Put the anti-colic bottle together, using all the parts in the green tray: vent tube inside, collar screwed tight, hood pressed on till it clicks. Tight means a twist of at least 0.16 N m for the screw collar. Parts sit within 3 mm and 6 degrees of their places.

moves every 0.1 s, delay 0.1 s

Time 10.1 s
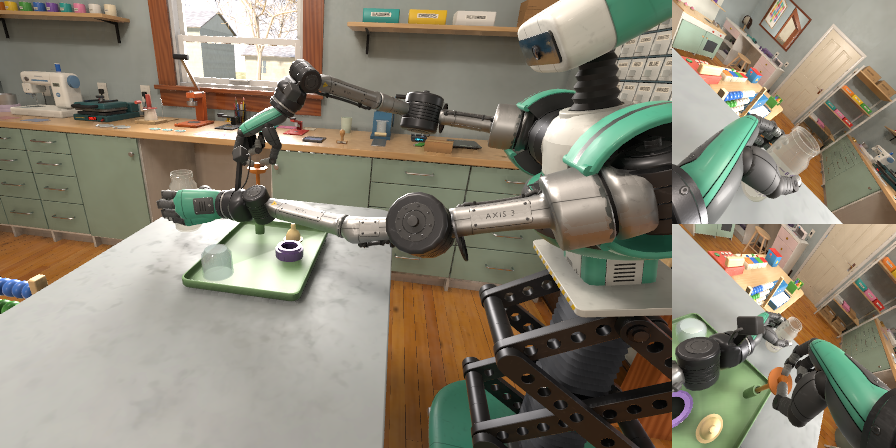C523 R458549447500600500400500496003t518533606i519558609m506544563r490541557l478541551e556522488 L417567444445517582583500556050t516488624i521424625m504423625r487421622l473410609e537554379

R502479498
R501490498 L500499500
R500498500
hold
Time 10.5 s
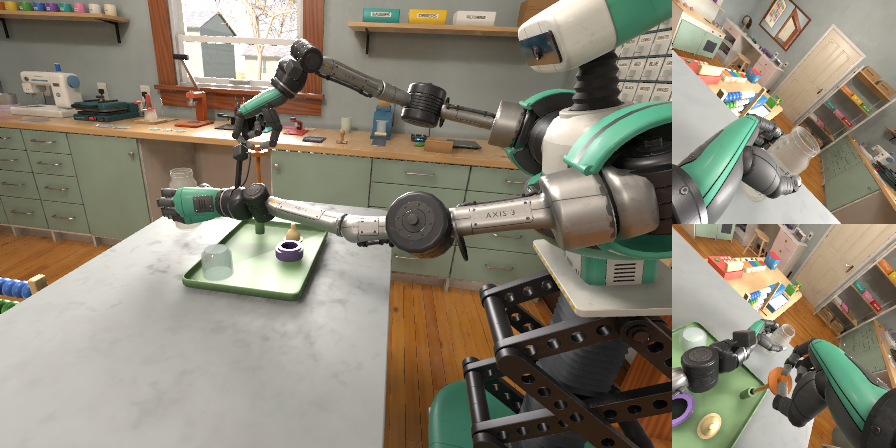C523 R459542447500600500400500496003t518533606i519558609m506545563r490543556l478542550e556517486 L416567444445517582583500556050t516488624i521424625m504423625r487422622l473410609e537553378

hold
hold
R502491500 L503493493
R503482500 L505486487
R504475500 L507485485
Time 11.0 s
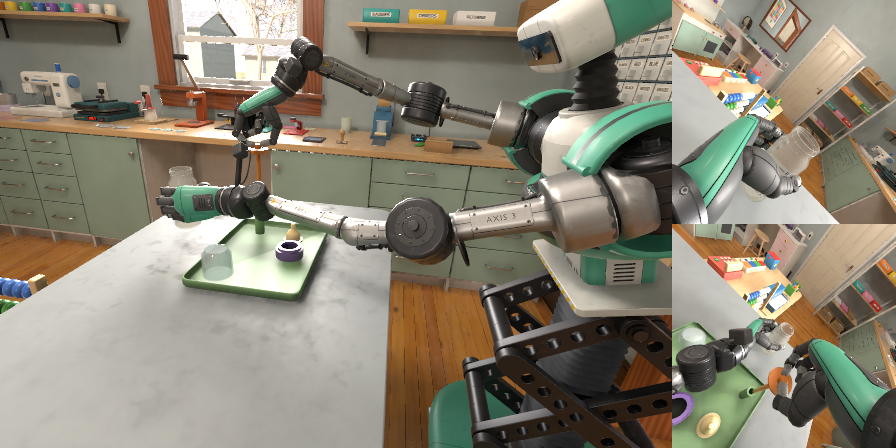C523 R459539447500600500400500496003t518533606i519558609m506545563r490543556l478542550e556516486 L417565442444517581583500556050t516488624i521424625m504423625r487422622l473410609e537555376

R504473499 L506486487
R504476499 L504491493
R503482500
R502490500 Lt499487499r500502499
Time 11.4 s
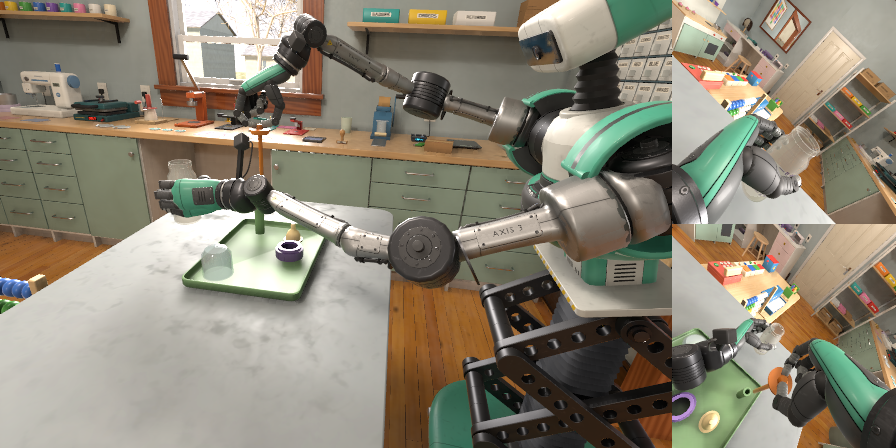C523 R461529447500600500400500496003t518533606i519558609m506545563r490543556l478542550e556511484 L419560438445517581583500556050t516488624i521424625m504423625r487422622l473410609e536560367

R501496500
hold
hold
hold
B500506500
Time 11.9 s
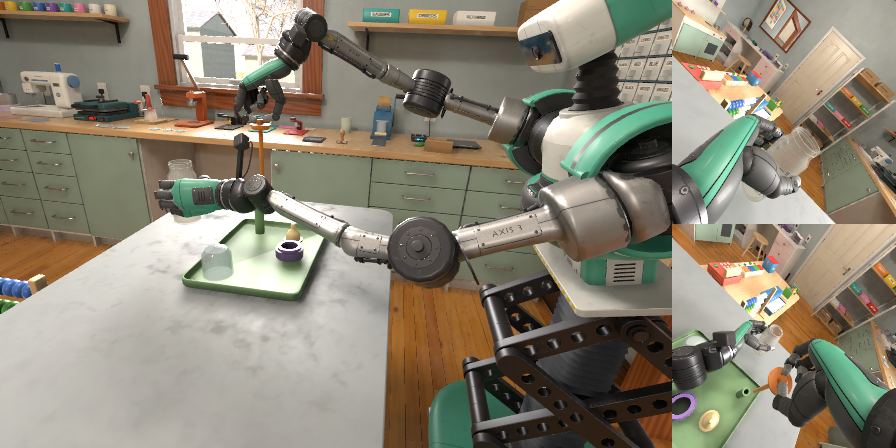C523 R461528447500600500400500496003t518533606i519558609m506545563r490543556l478542550e556510483 L419560438445517581583500556050t515488625i521424625m504423625r487422621l473410609e536560367

B499516502
B499527503
B499538505
B498547506
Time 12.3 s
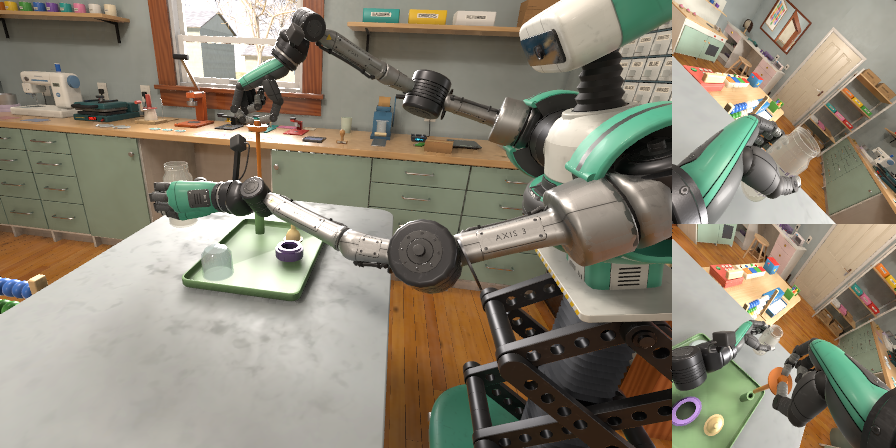C523 R460528441500600499400500496003t518533606i519558609m506545563r490543556l478542550e555510477 L418560432444518581582500557050t515488625i521424625m504423625r487422621l473410609e536560360

B498554507
B498558507
B498562508
B497563508
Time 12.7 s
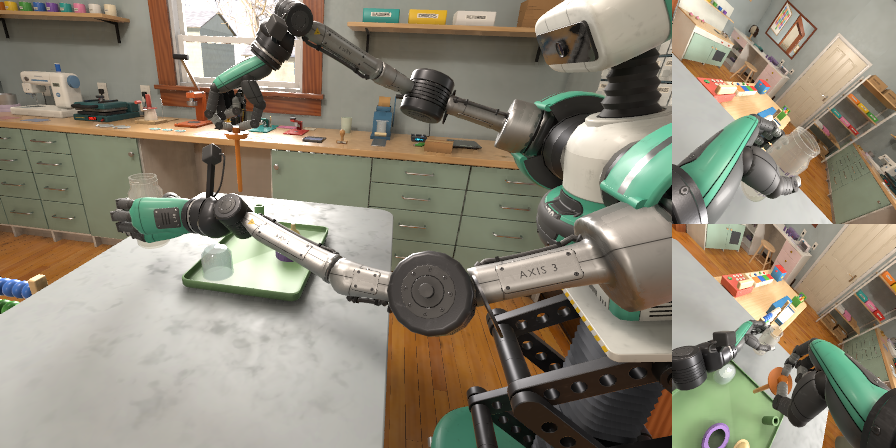C523 R455528415500600500400500494003t518533606i519558609m506545563r490543556l478542550e550510453 L413560405443517580581500558050t515488625i521424625m504423625r487422621l473410609e532560336

B497561508
Rt501505498i501492495 B498557508
B498552507
R500500503 B498544505
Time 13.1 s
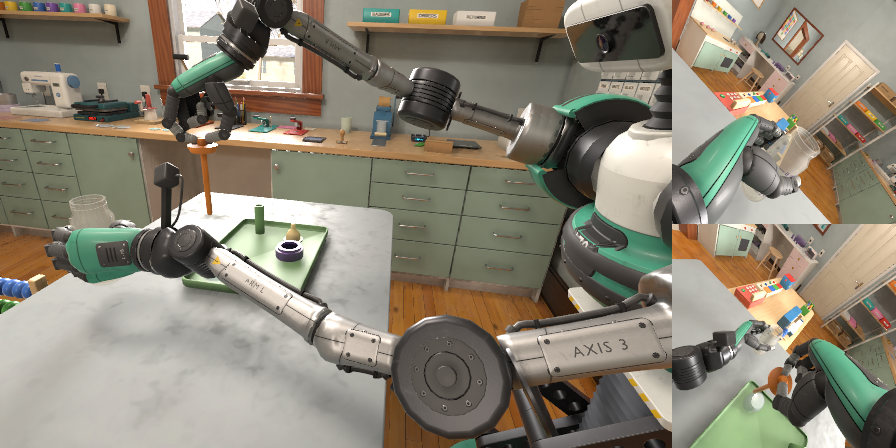C523 R450528384500600500400500491003t518533607i519558609m506545563r490543556l478542550e544510425 L409560373441517579580500560050t515488625i521424625m504423625r487422621l473410609e530560308

B499535504
B500524503
B500513502
hold
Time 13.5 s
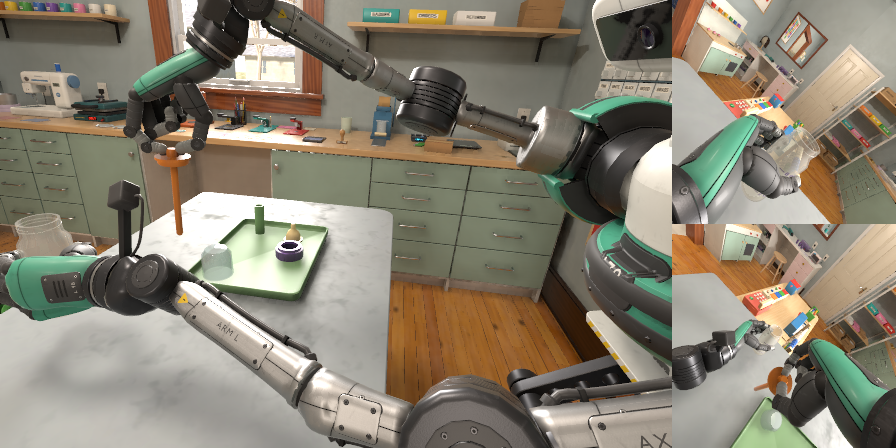C523 R448528366500600500400500490003t519533607i519558608m506545563r490543556l478542550e541510409 L406560354440517578579500561050t515488625i521424625m504423625r487422621l473410609e528560292

hold
hold
hold
hold
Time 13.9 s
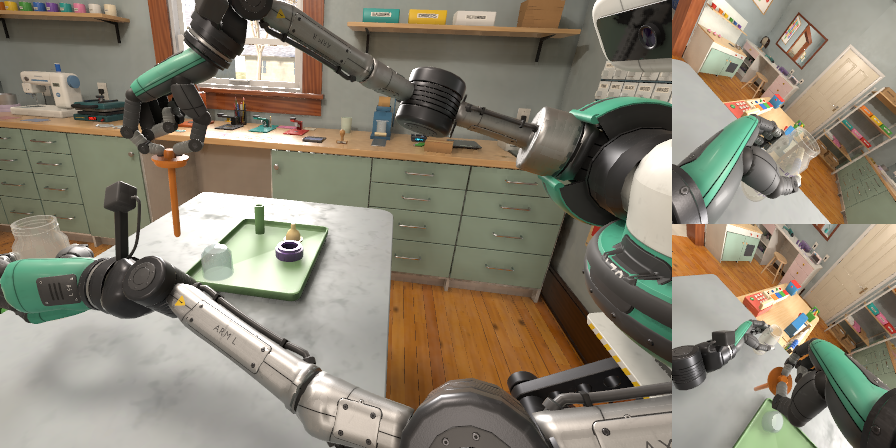C523 R447528366500600500400500490003t519533607i519558608m506545563r490543556l478542550e541510408 L406560354440517578579500561050t515488625i521424625m504423625r487422621l473410609e528560290

hold
hold
hold
hold
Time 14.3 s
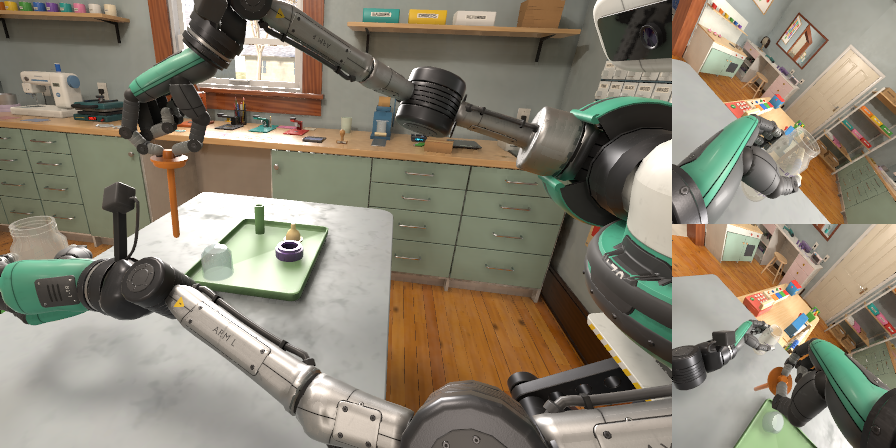C523 R447528366500600500400500490003t519533607i519558608m506545563r490543556l478542550e541510408 L406560354440517578579500561050t515488625i521424625m504423625r487422621l473410609e528560290

R502499500 L503499499
R509497500500499500500 L514500499500503500500t500487499i499507499m500506498r501501500
R517495500500498500500 L528501498500506500500
R522494499500497499500 L540502498500509500500
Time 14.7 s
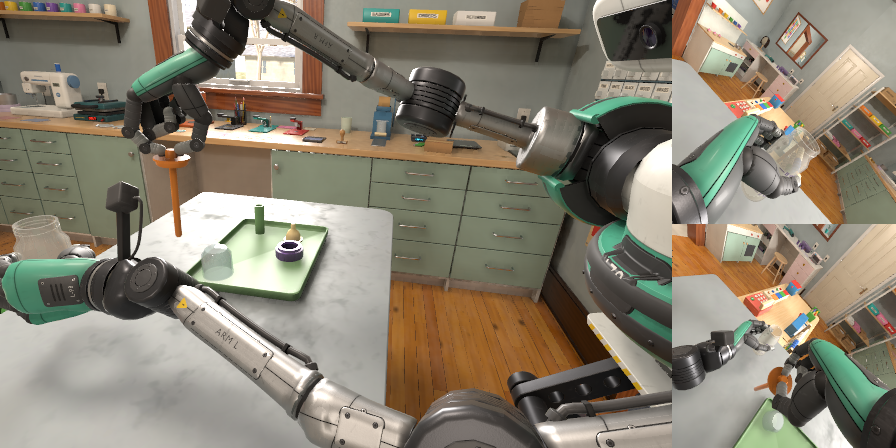C523 R449527366500600500401500490003t519533607i519558608m506545563r490543556l478542550e541510410 L408560354441517579580500560050t515488625i521424625m504423625r487422621l473410609e529562288

R524493499500496499500 L548502498500511500500e516520454
R524493498500496499500 L554503498500512500500e518516452
R525494498500497499500 L557505498500512501500e520512453
R524494499500497499500 L557506498500513501500e521509456
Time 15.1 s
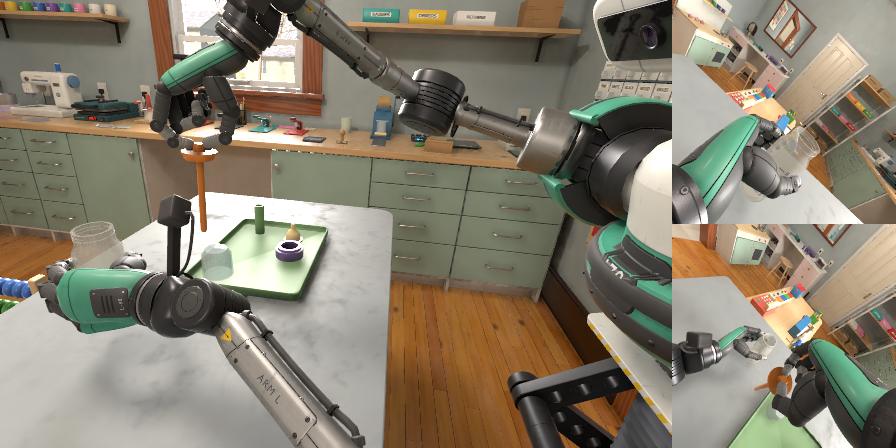C523 R458525365501600500401501485004t519533607i519558608m506545563r490543556l478542550e543511418 L428561353452518586587500549050t515488625i520424625m504423625r488422621l473410609e536571270

R523494500500496499500 L555506497500513500500e521505460
R523494499500496499500 L554505497499513500500e520500462
R524495497500497498500 L553504496500513500500e520496463
R523496495500496498500 L552504497500513500500e519494465
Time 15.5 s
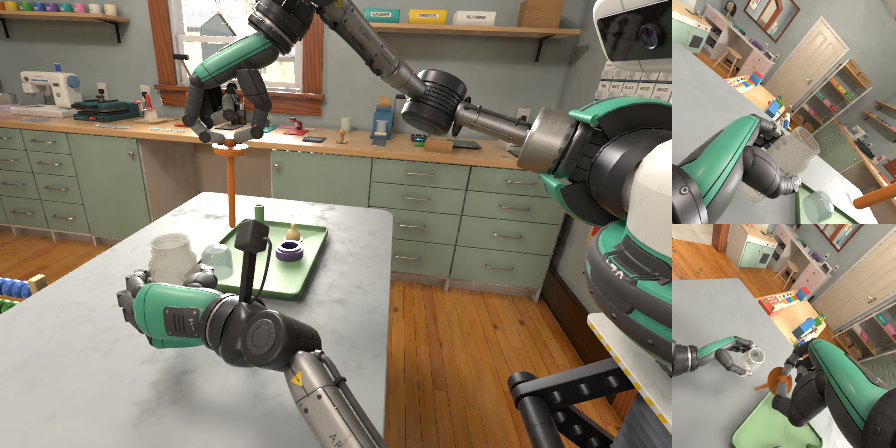C523 R469523365501600500402501480004t519533607i519558608m506545563r490543556l478542550e546511424 L452564352468518593594501533050t515488625i520424625m504423625r488422621l473410609e545574253

R522496492500496499500 L551504498500513500500e518492469
R520497486500496499500 L548504500500512500500e517491473
R518499481500496499500 L543505500500511501500e515492478
R516503476500496499500 L532508500500508501500e513496485
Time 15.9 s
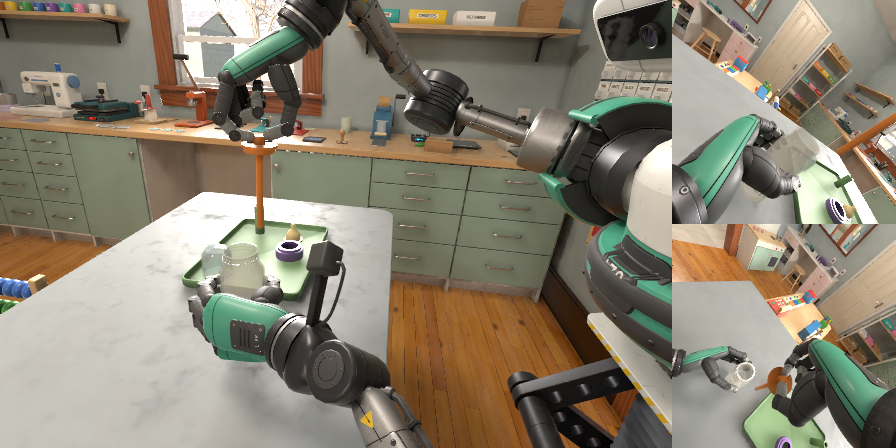C523 R478521361503600500403503474004t519533607i519558608m506545563r490543556l478542550e548511427 L475566352484518597599501516050t515488625i520424625m504423625r488422621l473410609e553571240

R514509475500496498500 L520512499500505500500
R510520480500497498500 L509512499
R505531488500498499500 L503512499
R502539495
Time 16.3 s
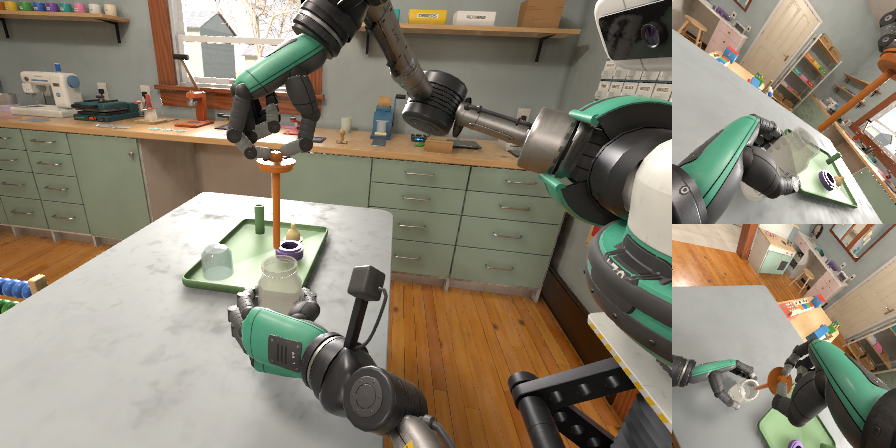C523 R484526352505600501405505469004t519533607i519558608m506545563r490543556l478542550e546512425 L485570351491518598600501508050t515488625i520424625m504423625r488422621l473410609e558571235

R501543500 L500503500
R500544502
R499542501 Li500507499r499501500
R498535500
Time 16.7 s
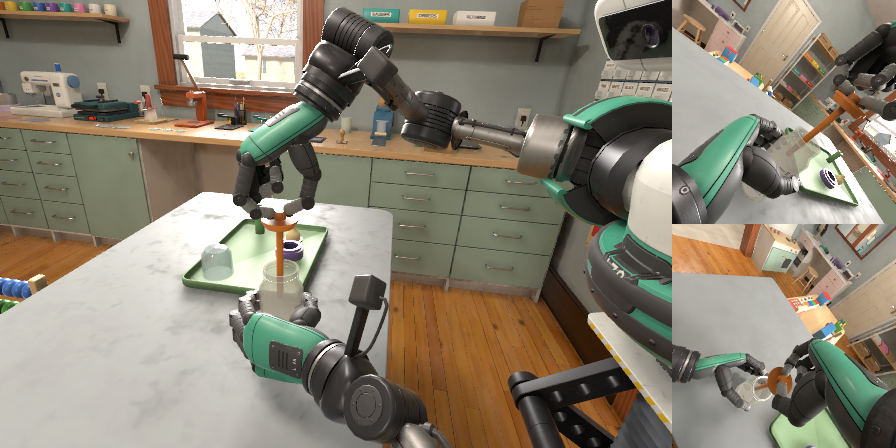C523 R485543351505600501405505468004t519533607i519558608m506545563r490543556l478542550e547521428 L485571351492518598600502508050t516488625i520424625m504423625r488422621l473410609e559572236

R499526500
R500514501
hold
hold
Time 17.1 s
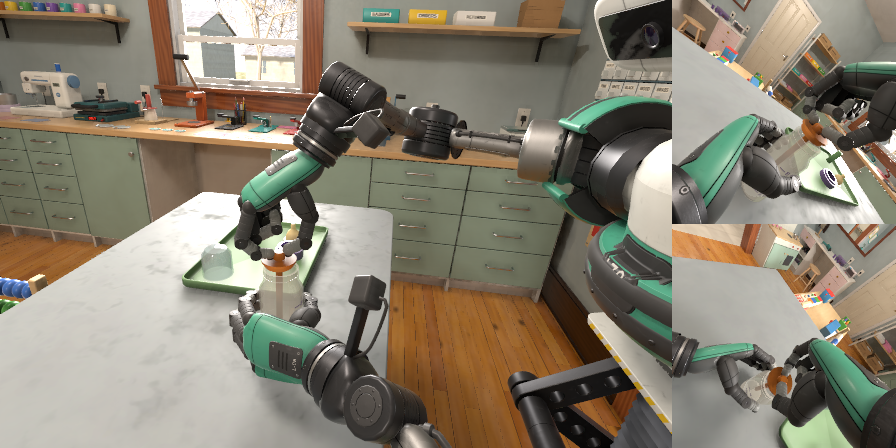C523 R484555351505600501405505468004t519533607i519558608m506545563r490543556l478542550e548526430 L485571351492518598600502508050t516488625i521424625m504424625r487422621l473410609e559572236

hold
hold
hold
R499500499
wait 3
R502502501
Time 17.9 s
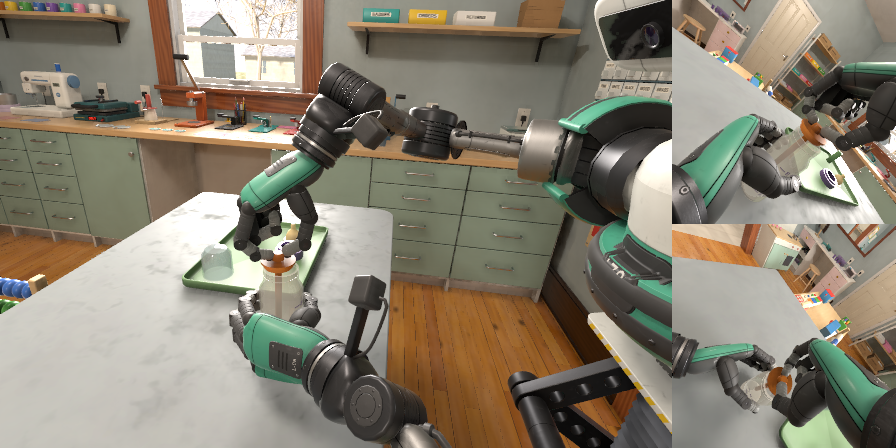C523 R484555351505600501405505468004t519533607i519558608m506545563r490543556l478542550e548526430 L485571351492518598600502508050t516488625i521424625m504423625r487422621l473410609e559572236

R503505502
R502507503
R501506502
R500503501
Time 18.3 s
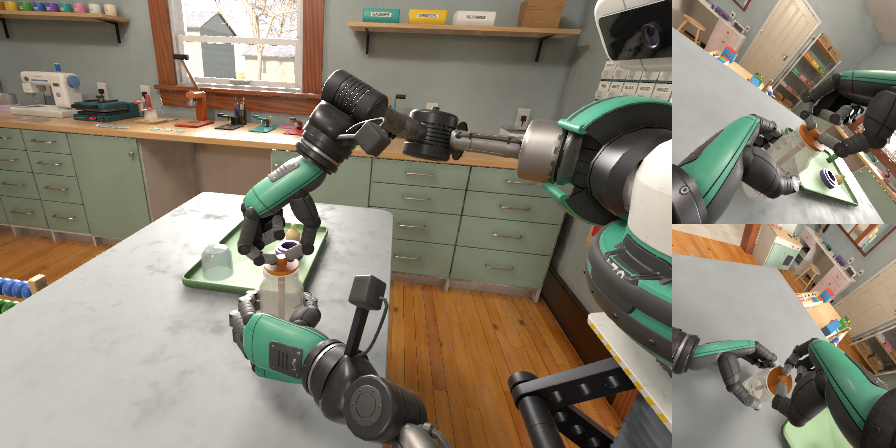C523 R485557351505600501405505468004t519533607i519558608m506545563r490543556l478542550e548527431 L485571351492518598600502508050t516488625i521424625m504424625r487422621l473410609e559572236

hold
Lt498487498
hold
Rt499504498i500494496
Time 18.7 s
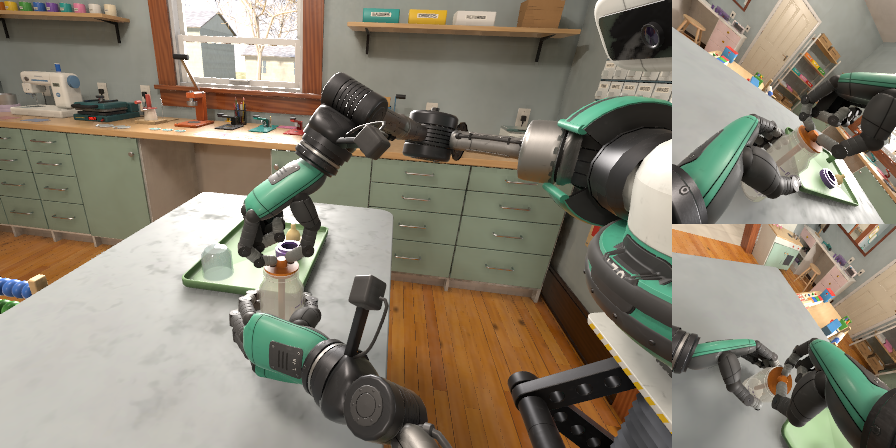C523 R485558351505600501405505468004t519533607i519558608m506545563r490543556l478542550e548527431 L485571351492518598600502508050t516488624i521424625m504424625r487422621l473410609e559572236

R500501500t500501500i500498499
R501501500500499501500t500499500i500501500
Rt500498500
R501500500500499500500t500497500i500502500
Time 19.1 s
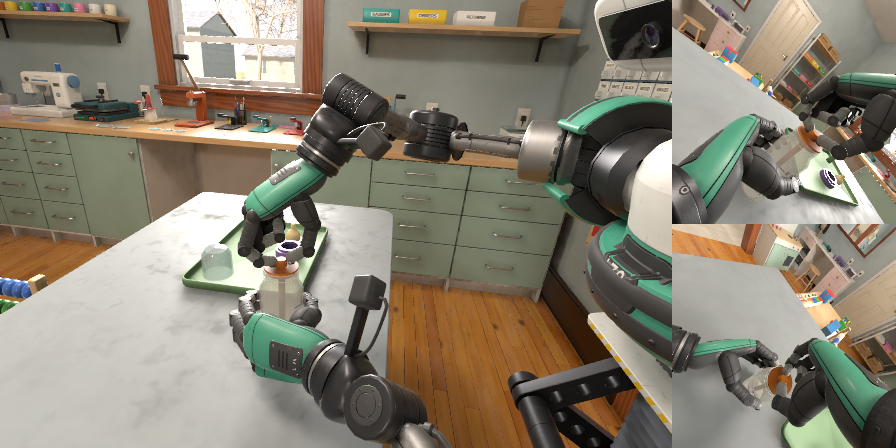C523 R485558351504600501405504468005t519532607i519559608m506545563r490543556l478542550e549527431 L485571351492518598600502508049t515488624i521424625m504424625r487422621l473410609e559572236

Rt500497500i500502500
R500497500t500495500i500507500m500499502r500499501l500499501
R499487503500503500500t499493501i499511499m500499505r500499502l501497503
R499478508500509500500t498496500i498508499m500498507r500498506l500499504
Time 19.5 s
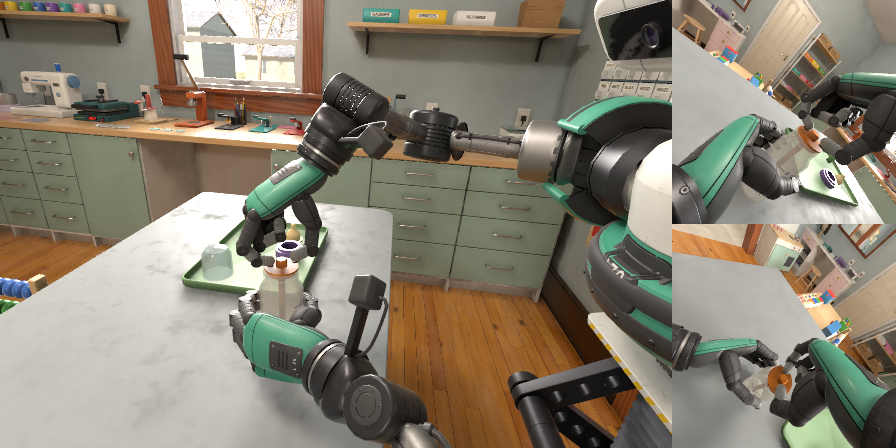C523 R485557352504600501406504467012t519527607i519564608m506544564r490542556l478541551e549527431 L485571351492518598600502508049t515488624i521424625m504424625r487422621l473410609e559572236

R498480525500514501500m500499507r500499504l500499503
R498488543500517501500i499500500m500500505l501499505
R499496552501518500500m500501503r500498503l501499504
R499502553501517500500m500500502r500498503l501500504
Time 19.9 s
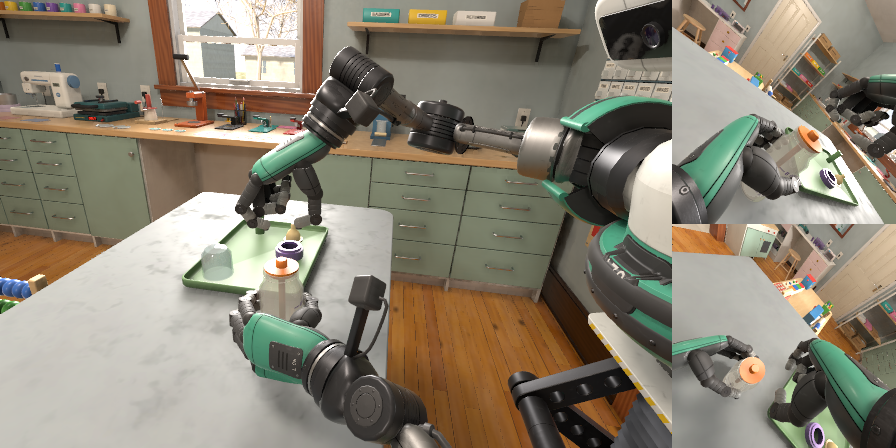C523 R485550365503600500401503488017t517524607i517570608m506543572r490541561l479539557e552524436 L485571351492518598600502508049t515488624i521424625m504424625r487422621l473410609e559572236

R499507552501517500500r500499503l500500502
R498511551500517500500m500500501
R498512549500517500500r500501501
R497512548501517501500r500501501
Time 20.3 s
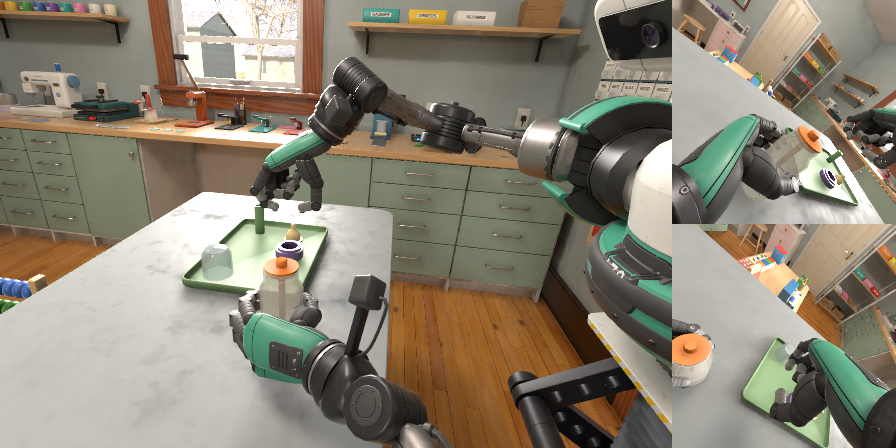C523 R484554387503600499401503514017t517524607i517570608m506543574r490539565l479539559e561525446 L485571351492518598600502508049t515488624i521424625m504424625r487422621l473410609e559572236

R498511549501518501500
R498511551501518500500
R497512551501517500500r500500501
R496514550501517500500
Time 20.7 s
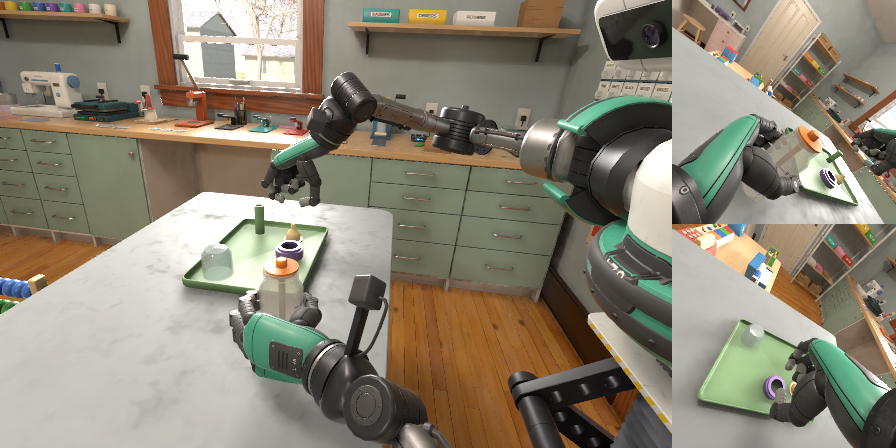C523 R483558409502600499408502539017t517524607i517570608m506544574r490540565l479539559e569527452 L485571351492518598600502508049t515488624i521424625m504424625r487422621l473410609e559572236

R496514548501517501500
R497514547500517501500
R497516544500518501500
R497520539501518500500
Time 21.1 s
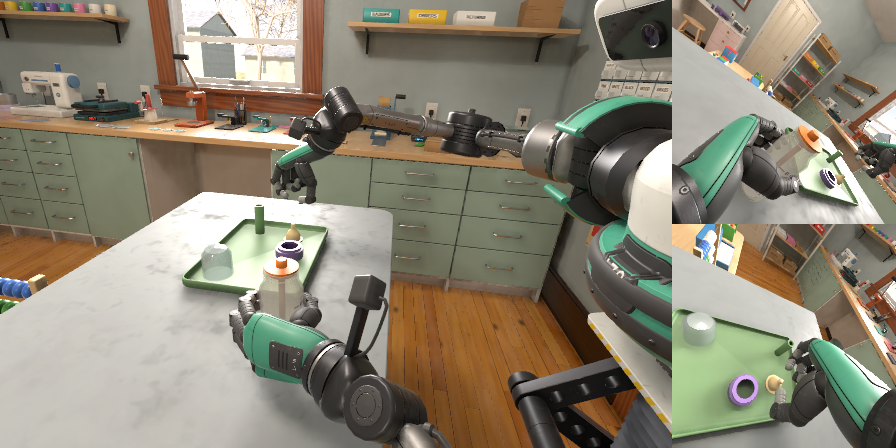C523 R481565429501600499421501561017t517524607i517570608m506544574r490540566l479539559e575529456 L485571351492518598600502508049t515488624i521424625m504424625r487422621l473410609e559572236

R498523526501515500500
R499522513501511501500
R500514504501506501500
hold
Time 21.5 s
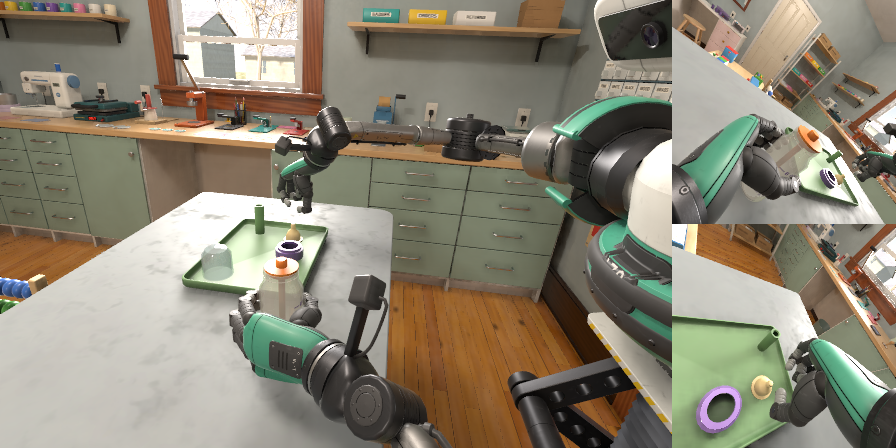C523 R481574439500600500435500576017t517524607i517570608m506544574r490540566l479539559e575532456 L485571351492518598600502508049t515488624i521424625m504424625r487422621l473410609e559572236

hold
hold
R498511500
R498522500
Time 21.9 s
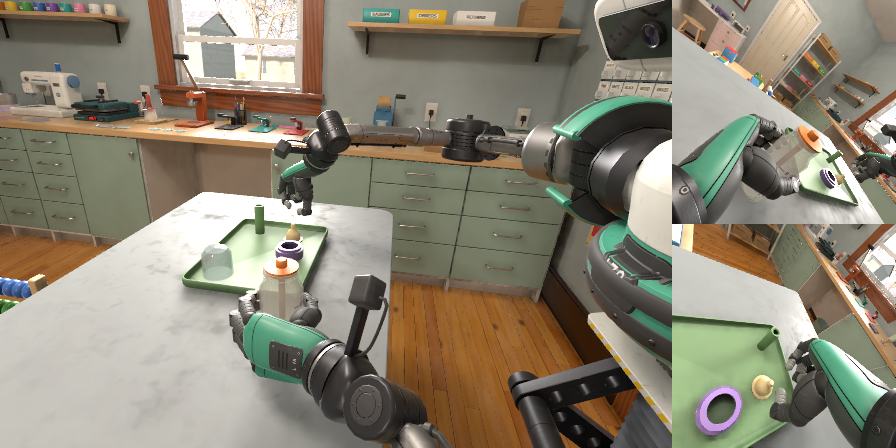C523 R481574439500600500436500576017t517524607i517570608m506544574r490540566l479539559e575532456 L485571351492518598600502508049t515488624i521424625m504424625r487422621l473410609e559572236

R498525500
R499519499 Lt497487499
R500511499
hold
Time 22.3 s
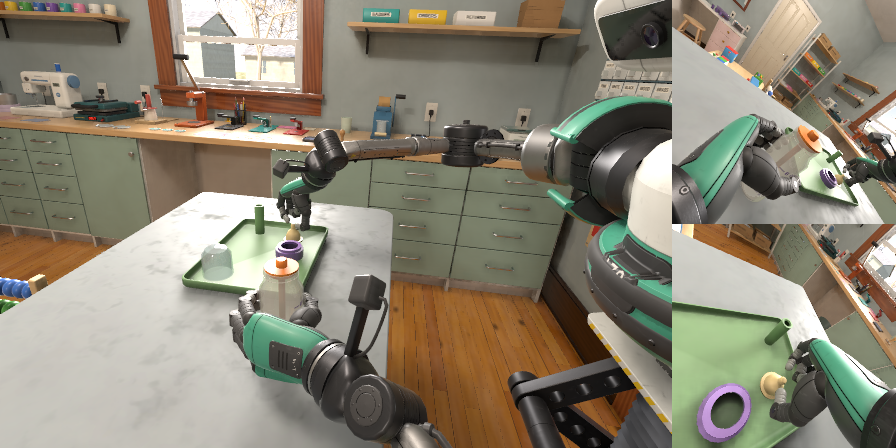C523 R480584439500600500435500576017t517524607i517570608m506544574r490540566l479539559e575535455 L485571351492518598600502508049t515488624i521424625m504424625r487422621l473410609e559572236

hold
hold
Rt501505500i501495500
hold
Ri500495500
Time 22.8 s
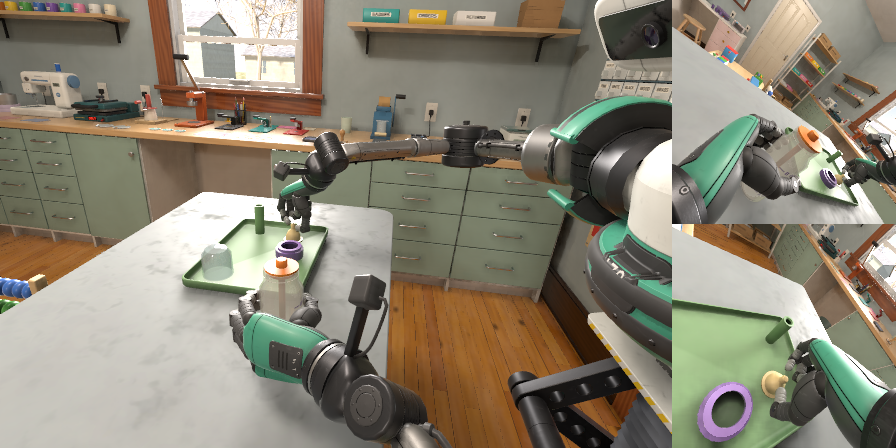C523 R480584439500600500435500576014t518527607i517567608m506544574r490540566l479539559e575535455 L485571351492518598600502508049t515488624i521424625m504424625r487422621l473410609e559572236

Ri500495500
Ri501495500
Rt500502500i501495500
Rt499503500i500495500
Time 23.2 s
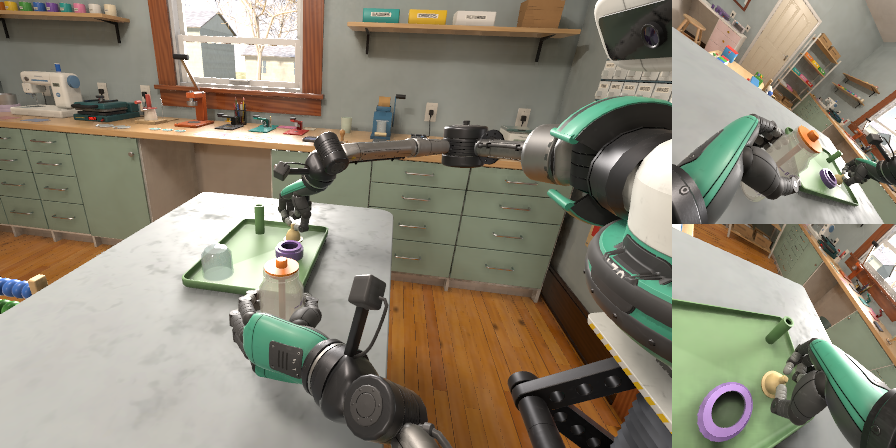C523 R480584439500600500435500576008t518530607i518561608m506544574r490540566l479539559e575535455 L485571351492518598600502508049t515488624i521424625m504424625r487422621l473410609e559572236

Rt499504500i500495500
Rt500504500i501495500
Rt500504500i500497500
Rt500501498i500498498r500500499
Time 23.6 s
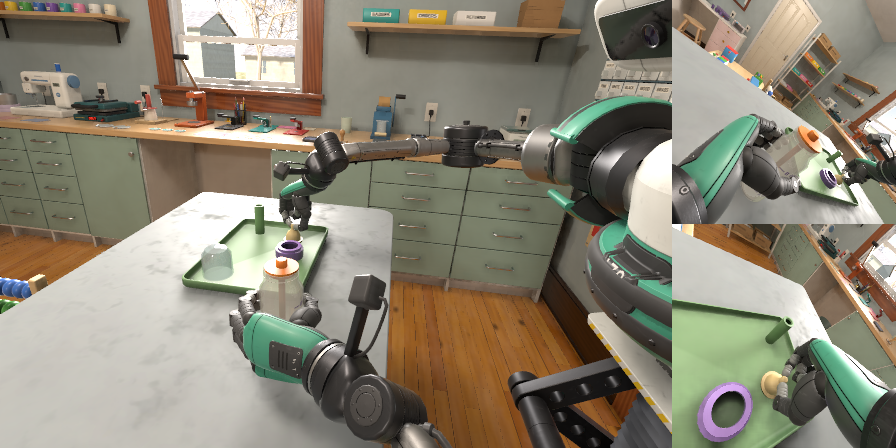C523 R480584439500600500435500576002t517533607i519556609m506544574r490540566l479539559e575535455 L485571351492518598600502508049t515488624i521424625m504424625r487422621l473410609e559572236

Rt501503497i501496497m500500497r500501498l500501498
R500500500t501505496i501494496r500500497l501500497
R500498500i501495497m500500497r500500497l501501497
R500492500t500505498i501493497m500500497r500500497l501501497
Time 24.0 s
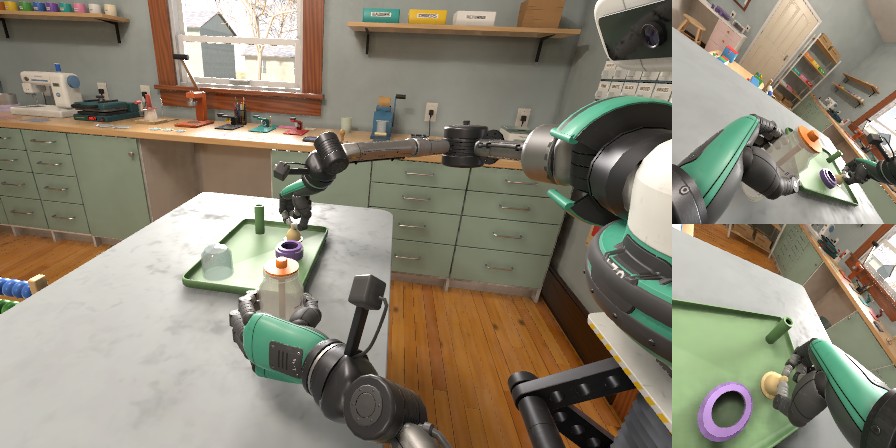C523 R480584439500600500435500576001t518534606i519556608m506544572r490540564l479539557e575535455 L485571351492518598600502508049t515488624i521424625m504424625r487422621l473410609e559572236

R500483499m500500497r500500497
R501476499m500500497r500500497l500500498
R500473499
R500479500m500500497r500500497l500500498
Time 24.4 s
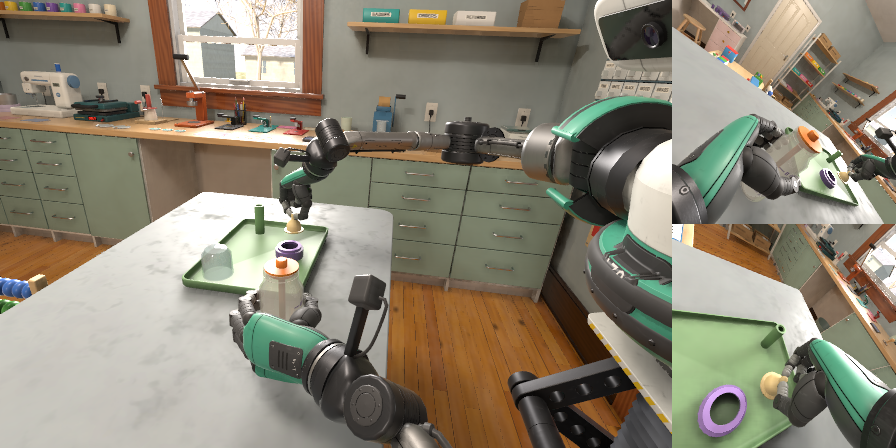C523 R480576439499600500436500576001t517534606i519556608m506544568r491540560l479540554e575533455 L485571351492518598600502508049t515488624i521424625m504424625r487422621l473410609e559572236

hold
Rm500500497r499501498l500501498
R500500500
hold
R499494497500497500500m500501498r500501499l500501499
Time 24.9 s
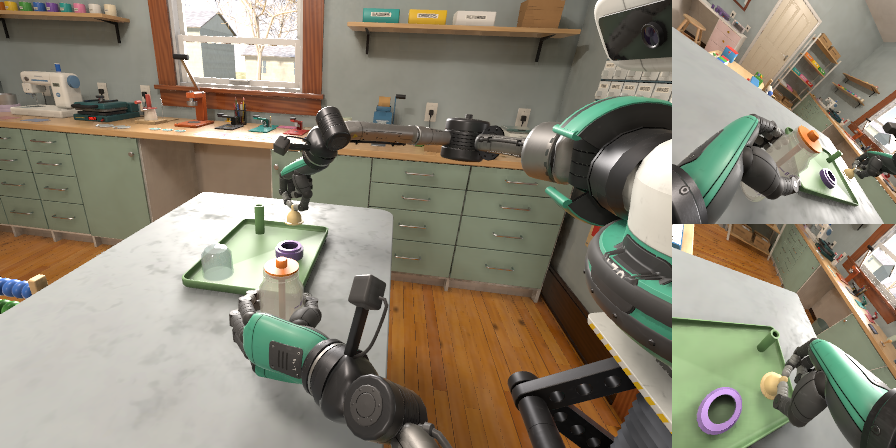C523 R480573439500600500435500576001t517534606i519556608m507544564r490541557l479541552e575532455 L485571351492518598600502508049t515488624i521424625m504424625r487422621l473410609e559572236

R499485492500492500500
R500479480500487500500
R502477466500483500500r500502499
R502479456500482501500
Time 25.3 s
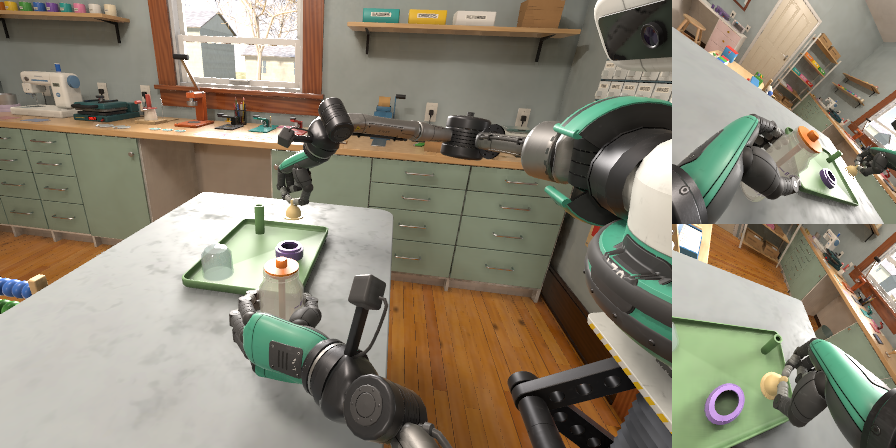C523 R480567435500600500428500569001t517534606i519556608m507545562r490542556l478542551e575530456 L485571351492518598600502508049t515488624i521424625m504424625r487422621l473410609e559572236

R503483452500482501500
R502485450500482500500e489493494
R501486449500482500500
R501485449500482500500
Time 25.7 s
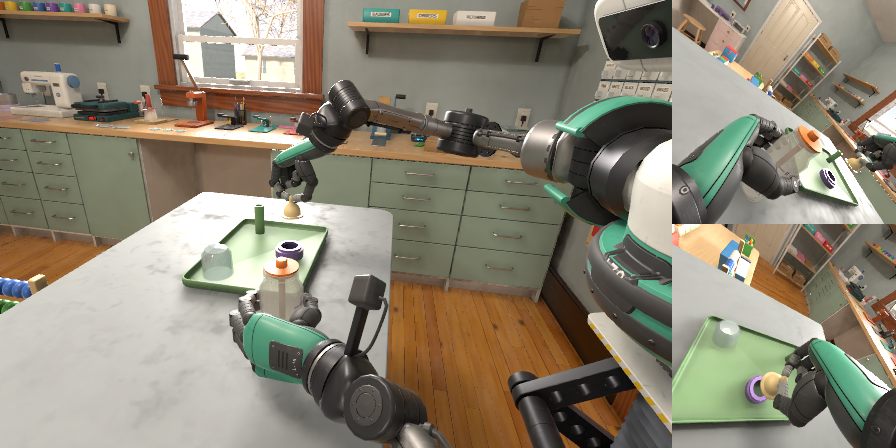C523 R481559415499600501412498547001t517534606i519556608m507545562r490543556l478542551e571528454 L485571351492518598600502508049t515488624i521424625m504424625r487422621l473410609e559572236

R502485449499481500500 Lt499487499
R502485451499481501500
R501486452500482501500
R500486453500482501500
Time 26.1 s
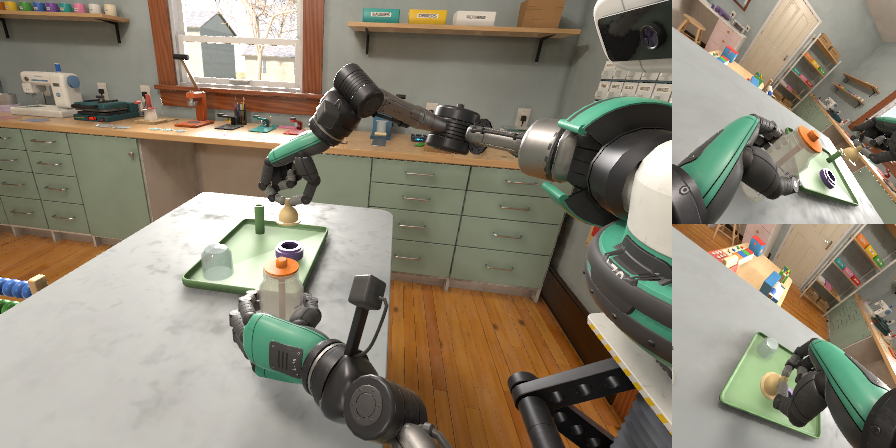C523 R482553393498600500402498521001t517534606i519556608m507545562r490543556l478542551e564526449 L485571351492518598600502508049t515488624i521424625m504424625r487422621l473410609e559572236

R500487452500482500500
R502489452500482500500
R505494451499482501500
R505497452499483501500
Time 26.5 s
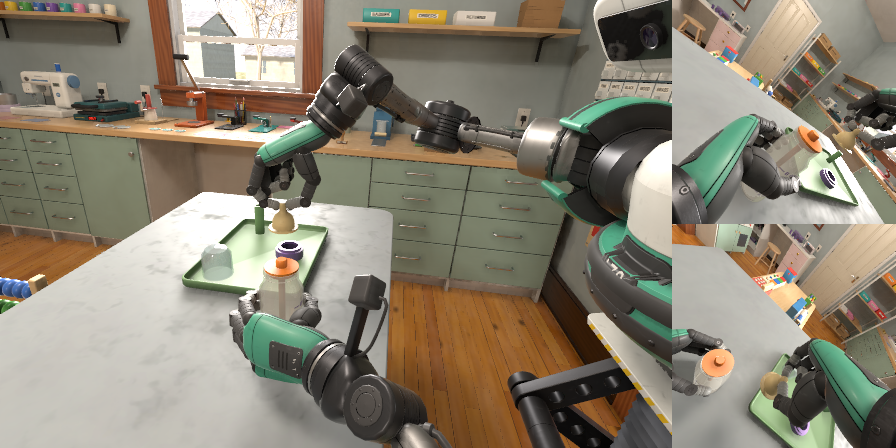C523 R483548372498600500400498494001t517534606i519556608m507545562r490543556l478542551e556524441 L485571351492518598600502508049t515488624i521424625m504424625r487422621l473410609e559572236

R503500454500484500500
R501503465500488500500
R500507480499493501500
R500508493499497501500
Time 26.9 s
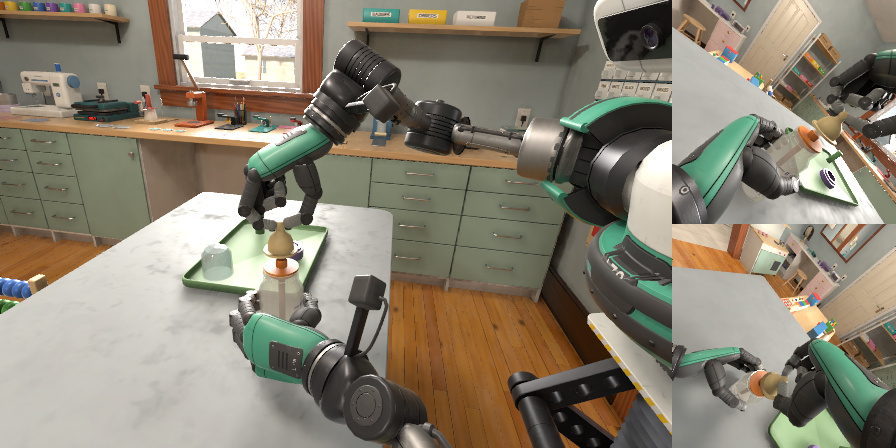C523 R484547353497600500404497471001t517534606i519556608m507545562r490543556l478542551e549524432 L485571351492518598600502508049t515488624i521424625m504424625r487422621l473410609e559572236

hold
R500501500
hold
hold
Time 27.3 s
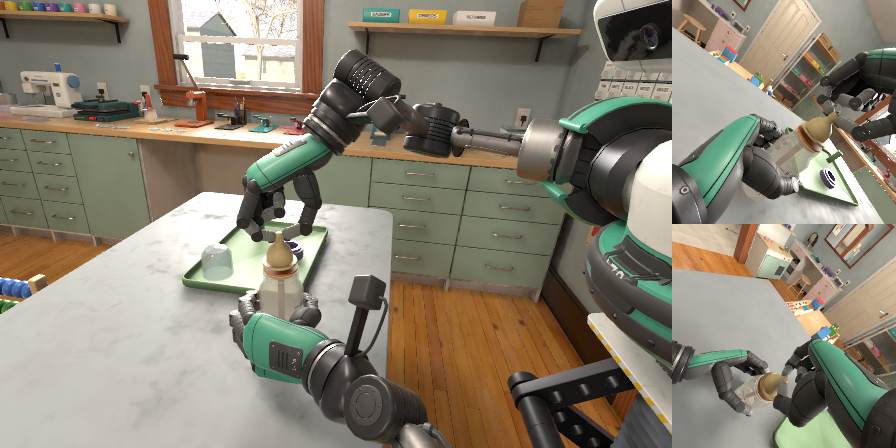C523 R484550351496600499405496469001t517534606i519556608m507545562r490543556l478542551e549525432 L485571351492518598600502508049t515488624i521424625m504424625r487422621l473410609e559572235

R501502500
R501503500
R501503500
Ri502493495
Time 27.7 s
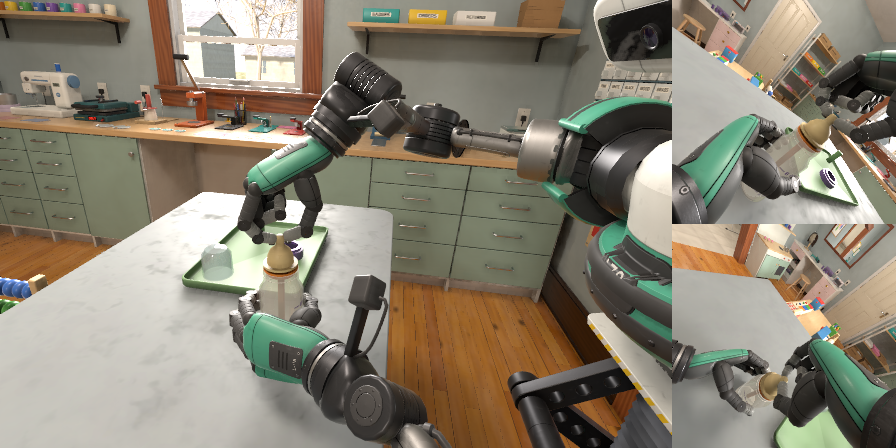C523 R485550351496600499405496469001t517534606i519556608m507545562r490543556l478542551e549525432 L485571351492518598600502508049t515488624i521424625m504424625r487422621l473410609e559572236

R500500500
hold
Rt500504499i500494497 Lt499483498i500508499m500507498r500502500
R499500500t500501500i500498499 Lt500472495i500514498m501510497r500503500l500501500
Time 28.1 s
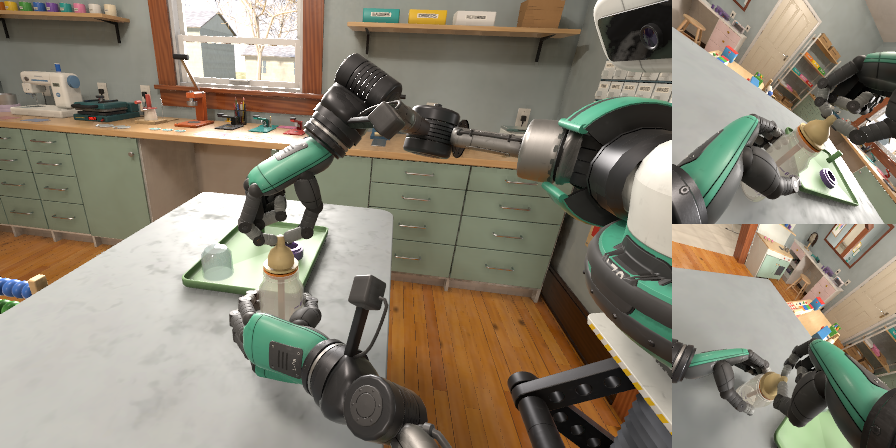C523 R485551351496600499405496469001t517534606i520556608m507545562r490543556l478542551e549525432 L485571351492518598600502508049t515488624i521424625m504424625r487422621l473410609e559572236

R499500500500499500500t500499500i500501500 Lt501464492i500518497m501512497r500504500
R499500500 Li499518496r500505499l500502501
R499499500500499500500t500498500i500502500 Lt501464491i499520495m500514496l500503501
R499499500500498500500t500497500i500502499 Ll500502501
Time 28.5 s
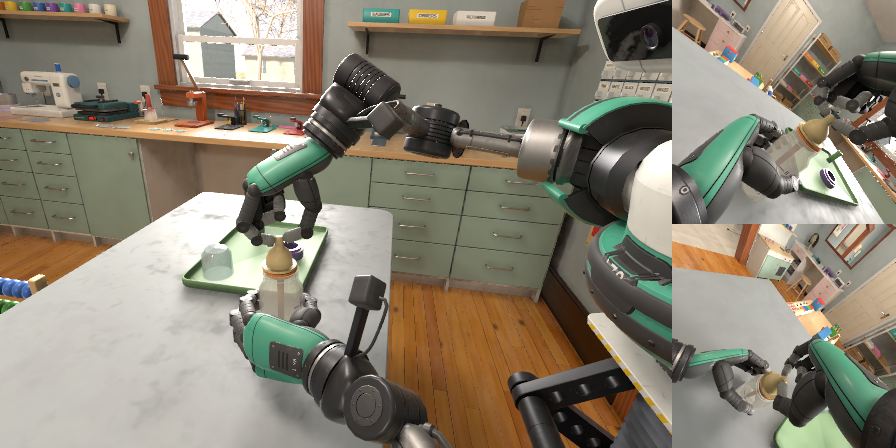C523 R484551351496600499405496468003t517533607i519557608m507545562r490543556l478542551e549525432 L485571351492518598600502508048t515487624i521425625m505424625r487422622l473411609e559572236

R500497501500500500500t500494500i499507499m500500502r500499501l500499501
R500488504500506500500t499490500i498512500m500499506r500499502
R500478509500513499500t499492501i498511500m500498507r500498506l501498505 Ll500499500
R500479525500520499500t500496500m500499507r500499504l500499504
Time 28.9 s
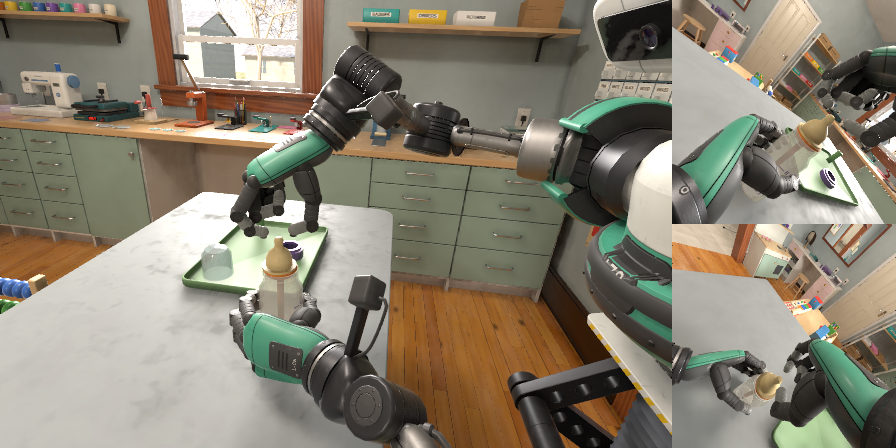C523 R484547352496600499404496473017t517524607i518567608m507544567r490542557l478541552e549524432 L485571351492518598600502508047t515486624i521425625m505424625r487422621l472413610e559572236

R499486542500524499500m500500506r500499507l501499506
R497497552500525499500 L499502501
R496506553500525499500r500499503l501499503
R495515553500525499500r500500502 L499503500
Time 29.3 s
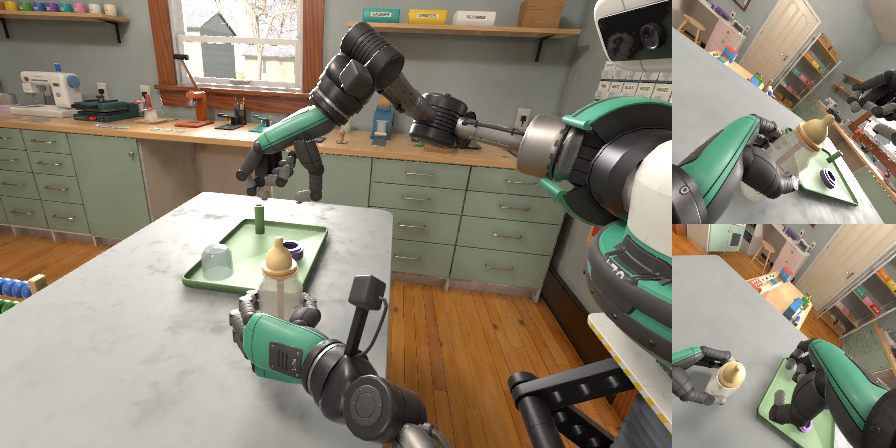C523 R483543370497600499400497507020t517522607i517571608m507543573r490540565l479539558e553521437 L485571351492518598600502508047t515486624i521425625m505424625r487422621l472413610e559572236

R495520553500525499500l500500501
R495523552500525499500
R496524550501524499500
R497524548501524499500
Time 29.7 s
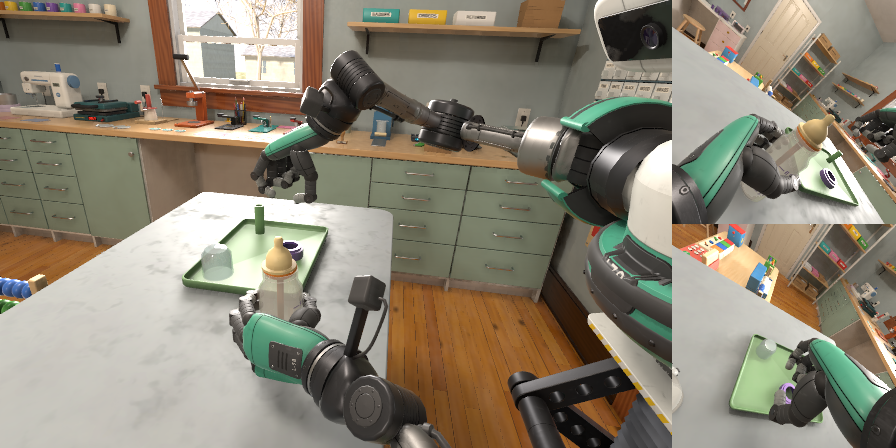C523 R481551393498600499410499543020t517522607i517571608m506543574r490540566l479539560e559523444 L485572351492518598600502508047t516486624i521425625m505424625r487422621l472413610e559572236

R497524547500525499500
R497525545500524499500
R498525542501523499500
R498523531501520499500
